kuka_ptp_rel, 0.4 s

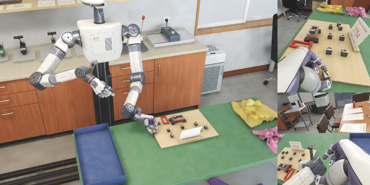R joints 38 45 -49 128 41 -54 86, 486 -29 296, 0 77 -64, 100 0 0, 27, tips 15 18 124, 15 76 125, 6 44 74, -10 40 66, -21 39 60. L joints 31 -1 -36 59 -35 -97 157, 623 200 37, 61 25 -75, 39 -92 0, 13, tips 15 -27 124, 15 -65 126, 6 -44 75, -10 -40 66, -21 -39 60. Torso joints 820. Base. Camera 1945 -312 1260, -80 25 -55, 30 95 -1

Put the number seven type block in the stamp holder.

R: GRIP(27.6)
L: GRIP(0.0)
L: SET_thumb({thumb_x 1.2, thumb_y -10.7, thumb_z -2.9})
L: SET_index({index_x 2.0, index_y 12.7, index_z -4.8})
L: SET_middle({middle_x 0.5, middle_y -0.2, middle_z -2.5})
L: SET_ring({ring_x -0.1, ring_y 0.1, ring_z -2.4})
L: SET_little({little_x -0.2, little_y 0.0, little_z -2.1})
